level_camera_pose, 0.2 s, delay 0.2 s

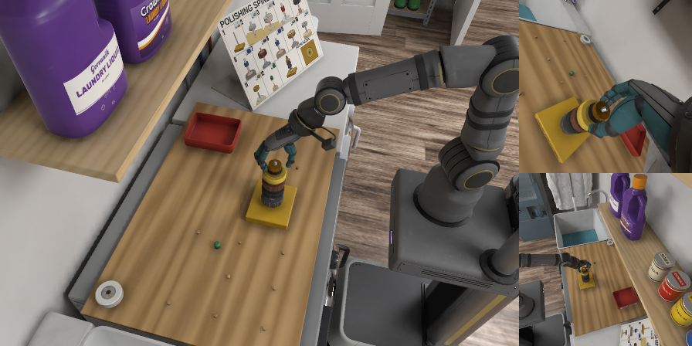R 58 722 636, 2 100 0, -100 2 -9, 43, tips 13 11 105, 20 67 105, 6 67 105. Base. Camera 902, 2 76 64, 100 -3 0
R515680409502600500400502491043t500500500i500500500m500500500 B500500500

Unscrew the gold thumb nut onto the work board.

R514680409500600500424500564043
